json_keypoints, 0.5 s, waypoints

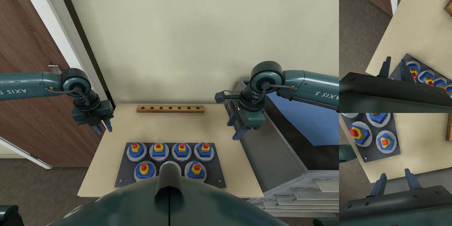R 382 -229 147, 0 0 -100, 100 -1 0, 50. L 404 249 119, 0 0 -100, 31 -95 0, 26. Base. Head 0 46. Camera 110 0 513, 70 0 -72, 0 -100 0
{"right": {"points": [381.6, -229.5, 267.2, 346.4, -228.8, 147.2, 416.8, -229.4, 147.2]}, "left": {"points": [403.6, 249.2, 239.3, 411.1, 227.3, 119.3, 396.7, 271.0, 119.2]}, "base": [0.0, 0.0, 0.000], "head": [-0.001, 0.800]}

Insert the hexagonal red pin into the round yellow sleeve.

{"done": true}
